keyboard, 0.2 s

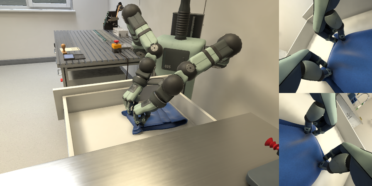R -13 437 683, 0 100 -1, -67 -1 -74, 0, tips 13 36 104, 13 51 105, 6 38 53, -8 35 48. L 25 437 599, -1 100 1, 100 1 -5, 0, tips 12 -36 104, 13 -51 105, 6 -38 53, -8 -35 48. Camera 1221, 2 45 89, 100 -4 0

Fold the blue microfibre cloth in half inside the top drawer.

R> d1 r9 ring 0 1 -1 L> r9 ring 0 -1 -1
